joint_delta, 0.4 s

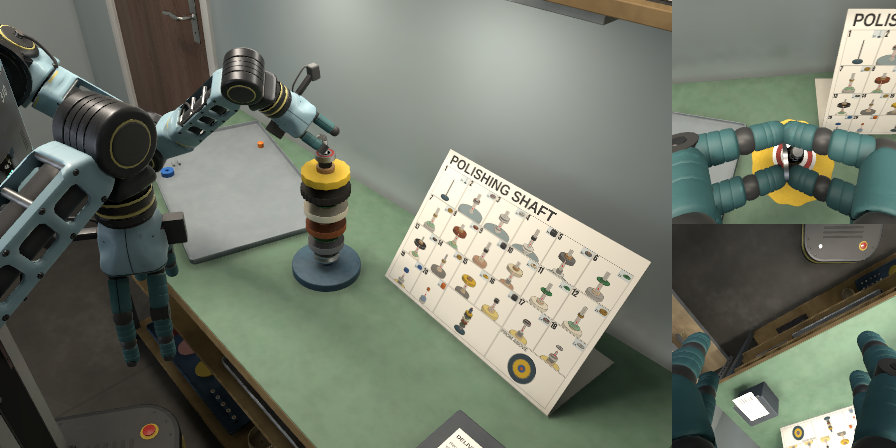R joints 49 82 -21 128 -77 115 135, 339 -333 352, 0 0 -100, 0 100 0, 112, tips 19 -66 131, 19 66 131, -19 66 131, -19 -66 131. L joints 47 -6 -30 89 -17 -104 135, 621 96 312, 65 28 -71, 40 -92 0, 0, tips 19 6 108, 19 -6 108, -19 -5 107, -19 10 108. Torso joints 744. Base. Camera 453 -816 812, 16 78 -60, 98 -20 0

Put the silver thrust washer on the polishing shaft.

R504496500499500505502500 L467552514578537504466501t500498499i500504497m500503498r500496497 T499 B500500500
